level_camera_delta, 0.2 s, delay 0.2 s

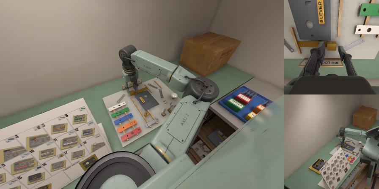R -70 484 486, -1 100 1, -86 0 -51, 42. Base. Head -30 48. Camera 545, 0 74 67, 100 0 0

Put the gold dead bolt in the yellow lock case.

R500514500500500500499 B500500500
